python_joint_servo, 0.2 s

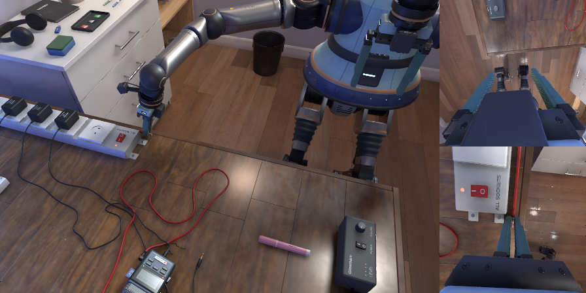R joints 75 68 -76 59 70 -85 -98, 453 -624 24, 0 -27 -96, -100 0 0, 7. L joints 119 -7 -78 49 -72 114 -118, 440 -39 328, 0 0 -100, 0 -100 0, 80. Torso joints 204. Camera 1040 -190 729, -63 -21 -75, -31 95 0
right.servo_j([1.307, 1.180, -1.331, 1.025, 1.221, -1.478, -1.715])
right.gripper.move(0.007)
left.servo_j([2.074, -0.114, -1.366, 0.851, -1.261, 1.992, -2.058])
left.gripper.move(0.080)
torso.move(0.204)

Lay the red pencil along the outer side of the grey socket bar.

right.servo_j([1.287, 1.179, -1.332, 1.022, 1.223, -1.452, -1.710])
right.gripper.move(0.000)
left.servo_j([2.074, -0.115, -1.366, 0.849, -1.262, 1.992, -2.059])
